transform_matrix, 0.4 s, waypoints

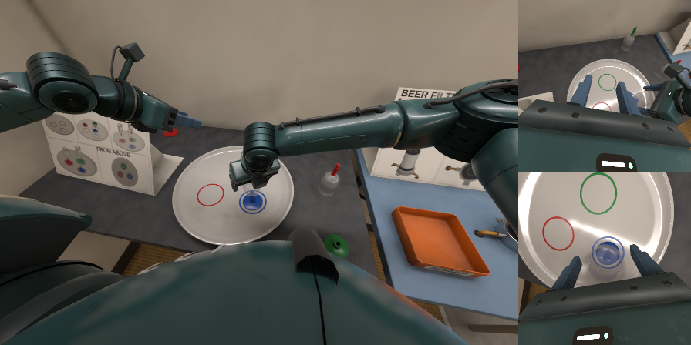R 398 110 105, 28 19 -94, 58 -82 0, 88. L 432 273 264, 69 -32 -64, -42 -91 -1, 44. Base. Camera 105 18 501, 64 15 -76, 23 -97 0
right matrix: 0.768 0.577 0.277 0.398 0.543 -0.817 0.195 0.110 0.339 0.001 -0.941 0.105; gripper: 0.088
left matrix: 0.581 -0.425 0.694 0.432 -0.277 -0.905 -0.322 0.273 0.765 -0.005 -0.644 0.264; gripper: 0.044
base: 0.000 0.000 0.000

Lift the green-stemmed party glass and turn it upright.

right matrix: 0.780 0.563 0.273 0.390 0.518 -0.826 0.222 0.098 0.351 -0.032 -0.936 0.189
